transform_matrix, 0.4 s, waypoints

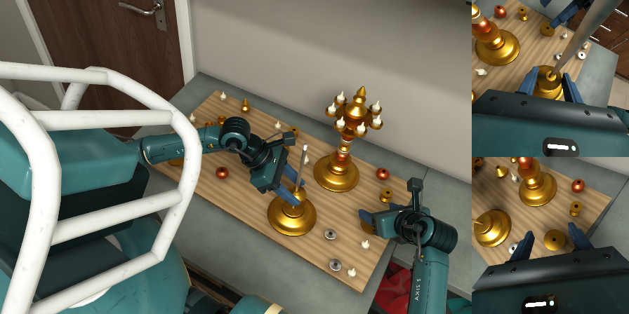R 569 -273 78, 50 51 -70, 72 -70 0, 68. L 491 -92 116, 19 -68 -70, -96 -27 0, 47. Base. Camera -52 -268 927, 53 33 -78, 53 -85 0
right matrix: 0.493 0.715 0.495 0.569 0.502 -0.699 0.509 -0.273 0.710 -0.003 -0.704 0.078; gripper: 0.068
left matrix: 0.189 -0.964 0.188 0.491 -0.679 -0.266 -0.684 -0.092 0.709 0.002 -0.705 0.116; gripper: 0.047
base: 0.000 0.000 0.000

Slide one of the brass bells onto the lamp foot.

right matrix: 0.489 0.713 0.502 0.568 0.504 -0.701 0.505 -0.273 0.712 0.006 -0.702 0.078; gripper: 0.067
left matrix: 0.189 -0.964 0.188 0.491 -0.678 -0.267 -0.685 -0.092 0.710 0.001 -0.704 0.068; gripper: 0.035
base: 0.000 0.001 0.000
